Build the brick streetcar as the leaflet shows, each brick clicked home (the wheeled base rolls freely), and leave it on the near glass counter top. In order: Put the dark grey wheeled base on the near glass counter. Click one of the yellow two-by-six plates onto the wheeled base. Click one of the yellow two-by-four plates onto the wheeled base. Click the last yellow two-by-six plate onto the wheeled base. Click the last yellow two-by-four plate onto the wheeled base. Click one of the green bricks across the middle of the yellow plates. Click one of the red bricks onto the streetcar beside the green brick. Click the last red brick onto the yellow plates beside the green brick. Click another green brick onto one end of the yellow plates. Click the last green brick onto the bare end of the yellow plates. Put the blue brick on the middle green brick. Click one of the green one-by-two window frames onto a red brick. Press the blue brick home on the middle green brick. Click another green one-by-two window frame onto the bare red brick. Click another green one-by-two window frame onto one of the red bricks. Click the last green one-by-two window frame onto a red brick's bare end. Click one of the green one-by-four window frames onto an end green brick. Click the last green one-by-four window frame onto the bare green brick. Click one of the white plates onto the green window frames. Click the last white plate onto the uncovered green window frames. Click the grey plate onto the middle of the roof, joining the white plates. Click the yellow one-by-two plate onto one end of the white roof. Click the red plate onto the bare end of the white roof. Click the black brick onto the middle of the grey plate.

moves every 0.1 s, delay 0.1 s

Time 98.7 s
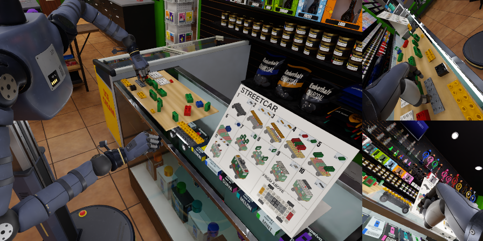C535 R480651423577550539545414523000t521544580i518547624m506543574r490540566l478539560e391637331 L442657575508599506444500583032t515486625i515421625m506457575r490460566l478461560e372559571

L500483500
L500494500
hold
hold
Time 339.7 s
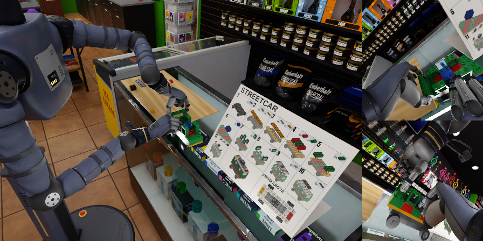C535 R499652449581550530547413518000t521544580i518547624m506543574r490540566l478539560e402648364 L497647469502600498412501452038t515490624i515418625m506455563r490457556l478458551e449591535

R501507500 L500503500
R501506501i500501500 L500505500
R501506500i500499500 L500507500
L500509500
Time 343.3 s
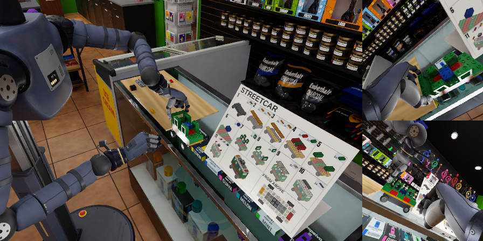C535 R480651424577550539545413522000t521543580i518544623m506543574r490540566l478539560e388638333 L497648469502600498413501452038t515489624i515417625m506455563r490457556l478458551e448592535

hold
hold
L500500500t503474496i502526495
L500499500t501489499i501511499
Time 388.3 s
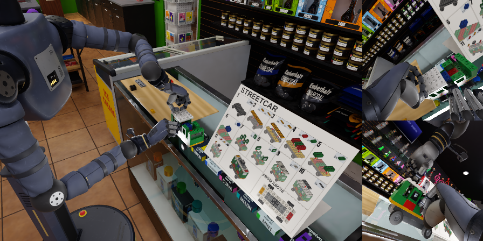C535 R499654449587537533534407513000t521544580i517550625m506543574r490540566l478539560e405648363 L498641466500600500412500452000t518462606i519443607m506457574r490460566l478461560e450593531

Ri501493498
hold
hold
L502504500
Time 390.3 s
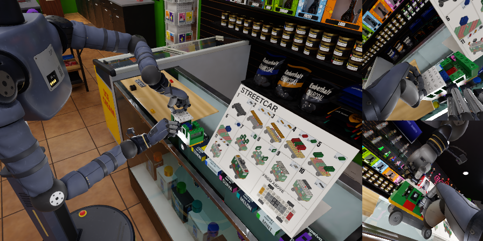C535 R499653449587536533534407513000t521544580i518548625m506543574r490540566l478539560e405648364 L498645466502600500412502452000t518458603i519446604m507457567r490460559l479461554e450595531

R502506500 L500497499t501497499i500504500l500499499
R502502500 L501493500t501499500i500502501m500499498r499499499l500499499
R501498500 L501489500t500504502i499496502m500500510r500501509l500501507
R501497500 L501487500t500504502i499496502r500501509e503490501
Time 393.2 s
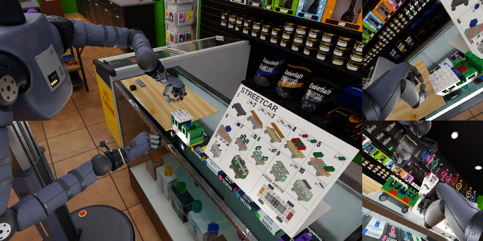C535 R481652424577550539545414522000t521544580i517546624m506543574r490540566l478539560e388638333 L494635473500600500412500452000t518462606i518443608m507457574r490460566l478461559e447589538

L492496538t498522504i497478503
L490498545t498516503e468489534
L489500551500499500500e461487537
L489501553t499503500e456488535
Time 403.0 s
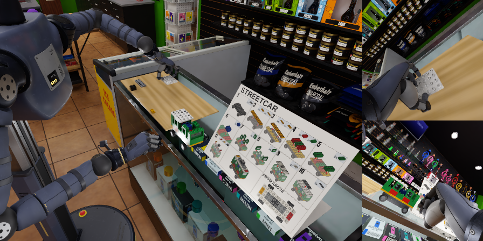C535 R481652424577550539545413522000t521544580i517546624m506543574r490540566l478539560e388638333 L484642540500600500415500448033t515485608i515419611m507456565r490458559l479459553e396574571

L514493448500501500500
L514493449
L515493449499501501500
L515493448e545510476
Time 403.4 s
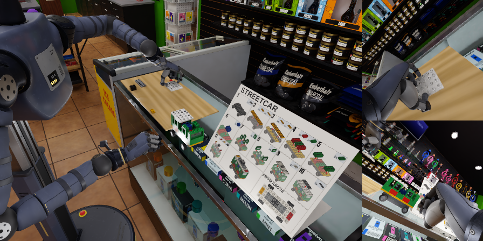C535 R481652424577550539545414522000t521544580i517546624m506543574r490540566l478539560e388638333 L490639518500600500414500448033t515485608i515419611m507456565r490458559l479459553e414581565

L515493448500501500500e545507473
L514493449500501500500e543507469
L514494448500501500500e541508466
L515494448500501500500e539507463
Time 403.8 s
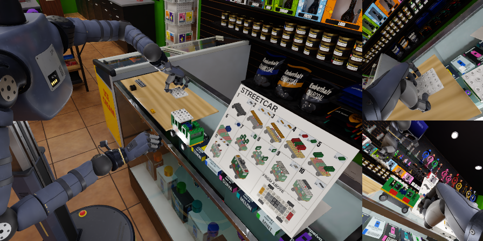C535 R481652424577550539545414522000t521544580i517546624m506543574r490540566l478539560e388638333 L496636496499600499414499450033t515485608i515419611m507456565r490458559l479459553e433585554

L515496448500501500500e537505460
L514497448
L514499448500501500500
L514499449
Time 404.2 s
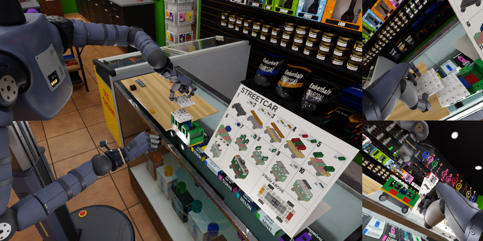C535 R481652424577550539545414522000t521544580i517546624m506543574r490540566l478539560e388638333 L502634474499600499413498450033t515485608i515419611m507456565r490458559l479459553e449587537

L513501452
L512503457e517501460
L510508465e512501468
L507512474499501499500
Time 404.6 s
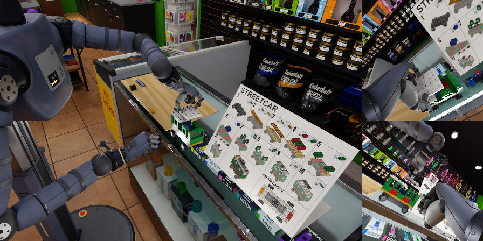C535 R481652424577550539545414522000t521544580i517546624m506543574r490540566l478539560e388638333 L508635453498600499413498451033t515485608i515419611m507456565r490458559l479459553e458589518

L504515484
L502514493
L501509498
L500503500500500500500
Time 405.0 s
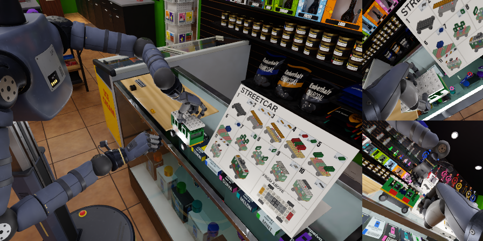C535 R481652424577550539545413522000t521544580i517546624m506543574r490540566l478539560e388638333 L510641445499600499412498452033t515485608i515419611m507456565r490458559l479459553e460592510

hold
hold
L499500501500500499500
L498501503500500498500
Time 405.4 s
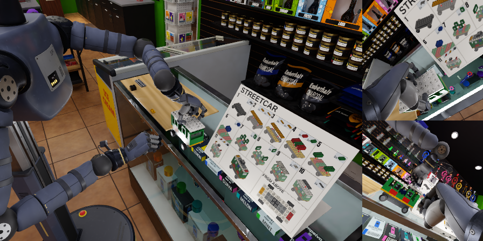C535 R481652424577550539545414522000t521544580i517546624m506543574r490540566l478539560e388638333 L510641445499600499412499452033t515485608i515419611m507456565r490458559l479459553e460592510

L497502503
L498503503
L499503502
L500502501
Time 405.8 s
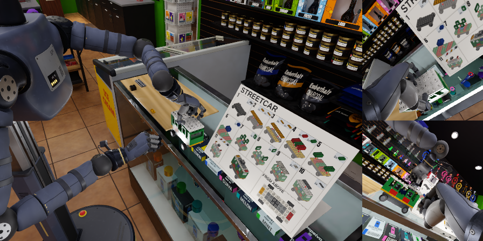C535 R481652424577550539545414522000t521544580i517546624m506543574r490540566l478539560e388638333 L509642446501600499412500452033t515485608i515419611m507456565r490458559l479459553e459593511

L500502500
L500502500
hold
hold
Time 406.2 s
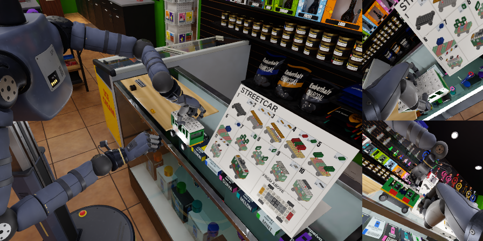C535 R481652424577550539545414522000t521544580i517546624m506543574r490540566l478539560e388638333 L509643447501600499412500452033t515485608i515419611m507456565r490458559l479459553e459593511

Lt500497499i501504499
Lt500499500i500501500
Lt500501501i500499501
Lt500502503i500498503
hold
L500498500t500502502i500500501m500500503r500500502l500500502
L500496500i500501499
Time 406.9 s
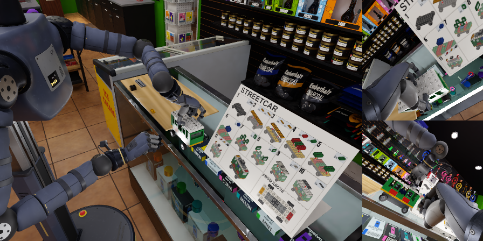C535 R481652424577550539545414522000t521544580i517546624m506543574r490540566l478539560e388638333 L509643446501600499412500452035t515486610i515417613m507456565r490458559l479459553e459593511

L500492500
L500490500m500501503r500501503l500500502
L499493500m500501504r500502503
Lm500500504r500502503
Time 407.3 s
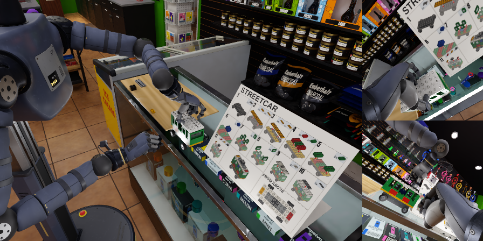C535 R481652424577550539545414522000t521544580i517546624m506543574r490540566l478539560e388638333 L509640446501600499412500452036t515488612i515418612m507456569r490459561l478459555e459592511

Lm500500503r500500502l500500502
Lr500500502
R500499502 Lt501496495i501504495m500500501r500499502l501502503
R502493513500501500500 Lt501495495i501505495
R504486526500502500500 L501500499i501505496
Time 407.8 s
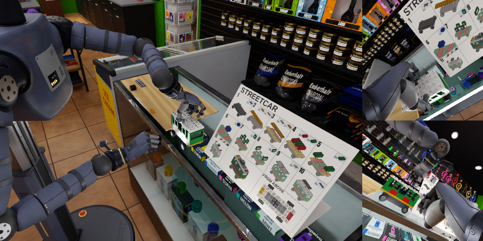C535 R481652424577550539545414522000t521544580i517546624m506543574r490540566l478539560e388639334 L509640446501600499412500452034t516487610i516419611m507457574r491460565l479460559e459592511

R506481537500503500500 L503500494t500496498i500504499
R507479542500504500500 L505501489t500495499i500505500
R512480543500504500500 L505504487501500500500i500505500
R517482542500504500500e522511545 L503506489t501497500i501505500
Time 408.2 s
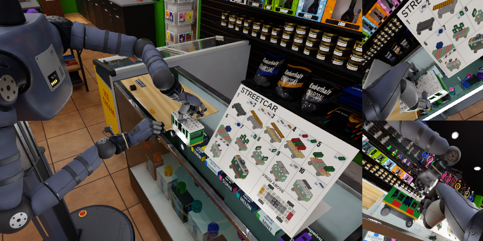C535 R483644438579550536546413520000t521544580i517546624m506543574r490540566l478539560e390646348 L510640444501600499412500452024t516481606i516426607m507456574r491460566l479461560e460592509

R521487536500503500500 L501505493t501498500i501505500
R523493529499503500500 Li501505500
R522497522 Lt500498500i500505500
R519500515500501500500 Lt500496500i500505500
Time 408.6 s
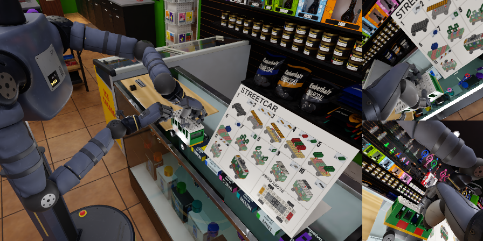C535 R492639453581550531547414518000t521544580i517546624m506543574r490540566l478539560e399649366 L511642441500600500412500452018t517477606i518432607m507456574r491460566l479461560e461593505

R511505507 L500499500i500504500
R503510501 L500500499t501496500i501505500
R500511499 L500503499t501496500i501505500
R500509500 L500506500t500496500i500505500
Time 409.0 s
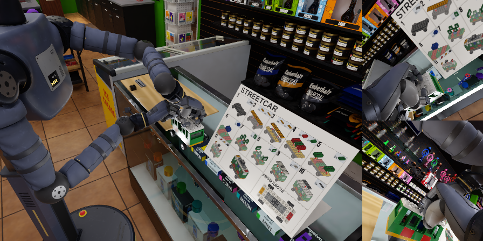C535 R497641457581550530547414518000t521544580i517546624m506543574r490540566l478539560e403649371 L511642441501600500412500452011t517473606i518438608m507456574r491460566l479461560e461593505

R500506500 L500507501t500496500i500503500
R500506500i500501500 L500507501t500496500
R501506500 L500508500500500501500t500496500e500500499
L500511500t500496500
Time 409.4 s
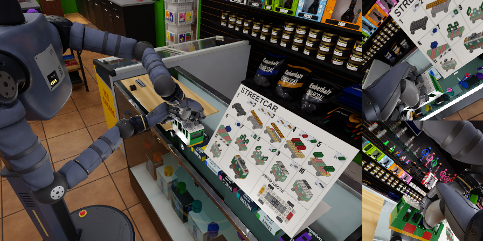C535 R497643457581550531546413518000t521544580i517549625m506543574r490540566l478539560e402649371 L511643441501600500412501452003t517468606i519443607m507456574r491460566l479461560e460594505

Ri500501500 L499514500t500497501
L499517501t500498499i500502500l500500499
L499519502t502491496i502510496m500500498r499500497l500500498
Ri500499500 L499521503t503484491i503516492m500500497l500500497
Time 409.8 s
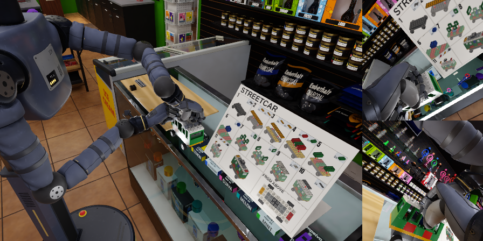C535 R497643457581550531546413518000t521544580i517550625m506543574r490540566l478539560e402649371 L511645441502600499413501451000t517463604i519444605m507456574r491460566l479461560e460594505

L499520503t503484492i503514493m500500497r500500497
Ri500496499 Lt502487495i502511496m500500497r500500497l501500497
Ri501494498 L501514502t502488496i502510497m500500497r500500497
L501509502t502490497i502509498m500500497r500500497l501499498
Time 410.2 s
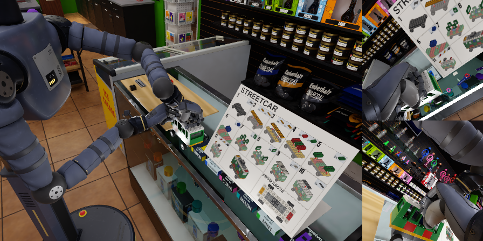C535 R496643457581550531546413518000t521544580i517552626m506543574r490540566l478539560e402649371 L511645441502600499412502452000t518460602i520448603m507456570r490460562l479461556e460594505

L501506501t501492497i501507498m500500497r500500497l500500498
L502503501t502493498i501504499m500500497l500500498
R503501500 L502499500t501495499i500502500m500500497r500499497l500500498
R502497501i501494498 L502495500t500498500i499500501m500500497l500499498
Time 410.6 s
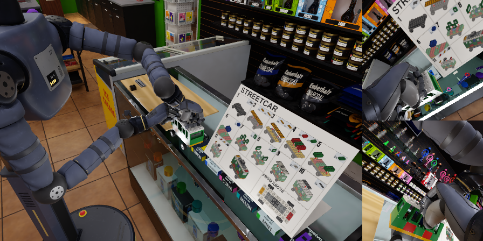C535 R497643457581550531546413518000t521544580i517551625m506543574r490540566l478539560e402649371 L511645441500600500412500452000t518460603i521449604m507456566r490460559l479461554e460594505

R502491501i501494498 L501491500t500499500i499499501m500499498
R501487500i501493498 L500488500t500503502i499495502m499500507r500501506l500501505
R499487500i500499500 L499486500r500501507
R497491498i499502501 L499486500e503490501
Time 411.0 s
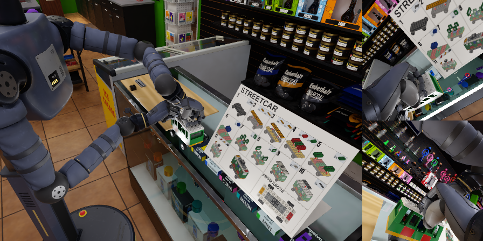C535 R498640457581550531547414518000t521544580i518545623m506543574r490540566l478539560e402649372 L511642441500600500412500452000t517460605i519446606m507456565r490460558l479460553e461593505

R488496492i500502501 L500491500m500500502l500500502
R477501484500499500500i500502501 Lm500500502r500500502l500500502
R470505474500497500500e477498465 Lm500500502
R469509465500496499500e475494455 Lm500500502r500500502l501500502
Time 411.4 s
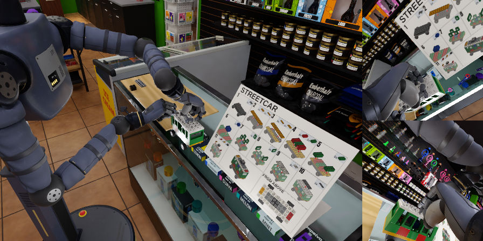C535 R492638454581550531547414518000t521544580i518547624m506543574r490540566l478539560e399650368 L511638441500600500412500452000t518462606i519443607m506457571r490460564l478461558e461590505

R476515459500496499500e476490451 Lm500500502
R484521456500496500500e480486452 L499500500
R492522459500496500500 L497497506
R497520465500497500500 L494494513
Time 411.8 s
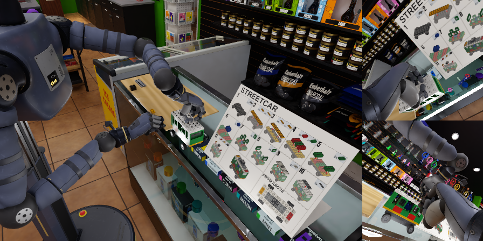C535 R482644438579550536545413521000t521544580i518547624m506543574r490540566l478539560e389645348 L511638441500600500412500452000t517462606i519443607m506457574r490460566l479461560e461590505

R499517472500498500500 L491493518
R499513479 L490495519
R499508488 L493498512
hold
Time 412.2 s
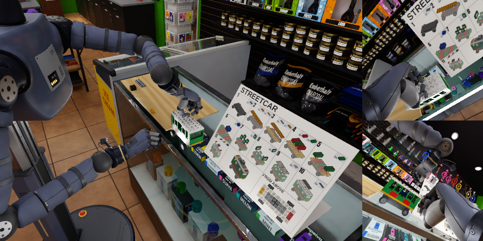C535 R481651425578550538544413523000t521544580i518547624m506543574r490540566l478539560e387640335 L508635447500600500412500452000t518462606i519443607m506457574r490460566l479461560e460589512

R500500499 L500500500
hold
R500500500 L499499502t500505500i499496500
L496498512t499513501i498487500
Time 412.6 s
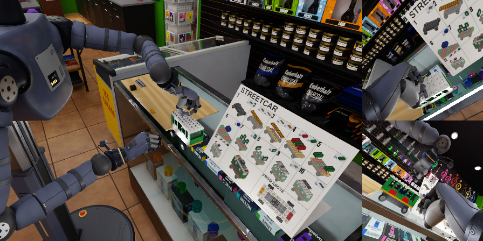C535 R480651424578550538545413522000t521544580i518547624m506543574r490540566l478539560e386639334 L507635448500600500412500452000t517462606i519443607m506457574r490460566l479461560e459590513

L492496524t499516501i498484500
L487497535t499512500
L484499543500499500500e482497540
L482500548e477494545
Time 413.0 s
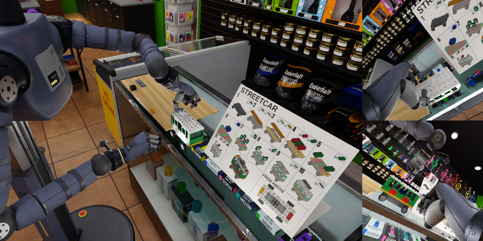C535 R480652424578550538545413522000t521544580i518547624m506543574r490540566l478539560e386639334 L504634457500600500412500452021t516478607i517428608m506457574r490460566l479461560e456589522

L482500551e472494546
L481500552e467494546
L481500552501499500500e464493544
L481500551e460492542
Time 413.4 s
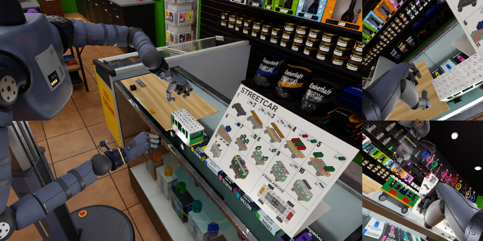C535 R480652424578550538545413523000t521544580i518547624m506543574r490540566l478539560e387639334 L497634479500600500413500451023t516480607i516426608m506457574r490460566l479461560e444587542

L481500552e456490539
L481500552500499500500e453488536
L480500552e450486532
L479501551
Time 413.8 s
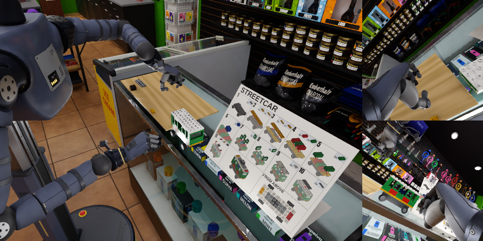C535 R480652424578550538545413523000t521544580i518547624m506543574r490540566l478539560e386639335 L489634501501600500414501450023t516480607i516426608m506457574r490460566l479461560e426583559

L478502550500499500500
L475505548
L473507547500499500500
L471508546
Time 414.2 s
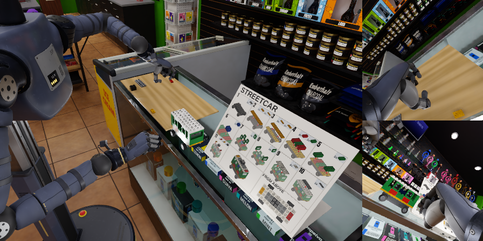C535 R480652424578550538545413522000t521544580i518547624m506543574r490540566l478539560e386639335 L479635523501600500414501449023t516480607i516426608m506457574r490460566l479461560e403576570

L470509545501499500500
L469510545
L468510544500499500500
L468510545e454479494
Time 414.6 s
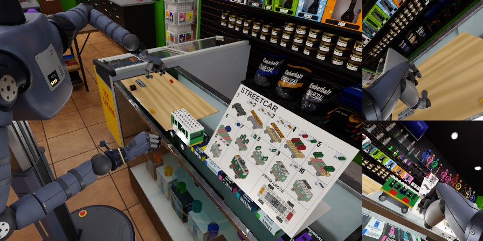C535 R480651424578550538545413523000t521544580i518547624m506543574r490540566l478539560e387639335 L466639542501600501415501448023t516480607i516426608m506457574r490460566l479461560e380567572

L469510545500499500500
L469509544
L469510544500499500500
L471511541
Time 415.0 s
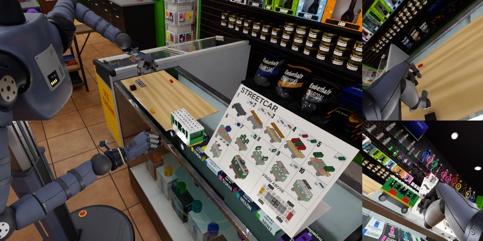C535 R480651424578550538545413523000t521544580i518547624m506543574r490540566l478539560e386639335 L453644561501600501415501447023t516480607i516426608m506457574r490460566l479461560e363558569

L474511537
L479512531
L483514524500499500500
L489516515
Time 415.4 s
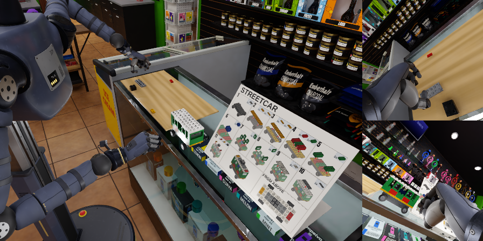C535 R480651424578550538545413522000t521544580i518547624m506543574r490540566l478539560e386639335 L442648577501600501415501447023t516480607i516426608m506457574r490460566l479461560e356553566

L495514508
L498509503
hold
hold
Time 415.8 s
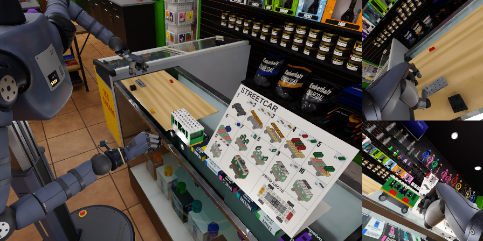C535 R480652424578550538545413523000t521544580i518547624m506543574r490540566l478539560e386639335 L438654582501600500416501446023t516480607i516426608m506457574r490460566l479461560e356554566

hold
hold
L501512500
L501524500501500499500
L500529500
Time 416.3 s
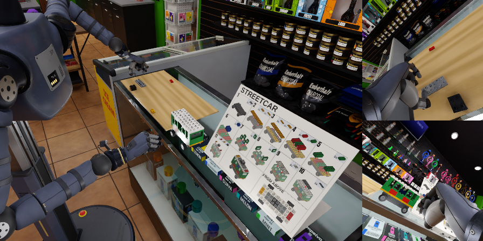C535 R480651424578550538545413522000t521544580i518547624m506543574r490540566l478539560e386639335 L439656582501600501416501446023t516480607i516426608m506457574r490460566l479461560e356556567

L500527500500500500500
L499522500
L500515500
L500508500
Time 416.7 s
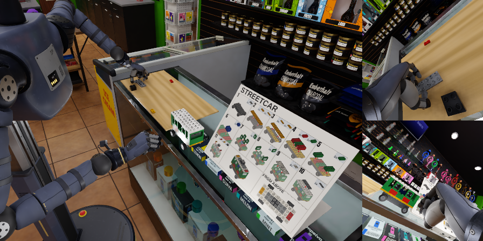C535 R480651424578550538545413523000t521544580i518547624m506543574r490540566l478539560e386639335 L439667582502600501416502446023t516480607i516426608m506457574r490460566l479461560e360563569

hold
hold
Lt500501500
Lt501496500i500504500
hold
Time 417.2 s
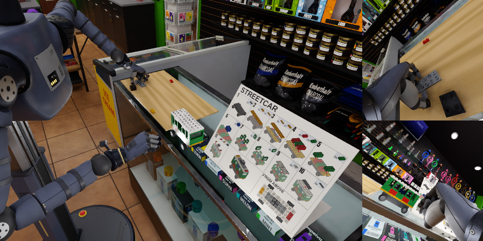C535 R480652424578550538545413522000t521544580i518547624m506543574r490540566l478539560e386639335 L439669582502600501416502446023t516480606i516426607m506457574r490460566l479461560e361564569

Li501505501
Lt501497501i501504501
Li500505501
Li500504500
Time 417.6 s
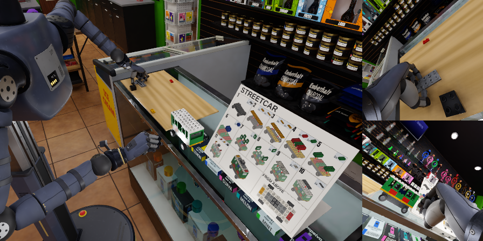C535 R480651424578550538545413522000t521544580i518547624m506543574r490540566l478539560e386639335 L439669582502600501416502446017t517476606i517432608m506457574r490460566l479461560e361564569

Lt500500499i500501499m500500499r500500499l500500499
Lm500500497r500500497l500500498
L499501500t500498499i500503499l500500497
L499499500t500498500m500500497r500500497
L499496500m500500497l500499498
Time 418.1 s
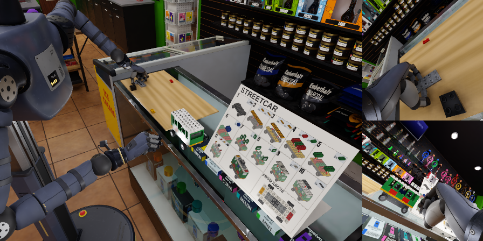C535 R480652424578550538545413522000t521544580i518547624m506543574r490540566l478539560e386639335 L439669582502600501416502446016t517476605i517433607m506457572r490460564l479461558e361564569

L499490500
L500482500r499499498l500499499
L500472499
L500466499
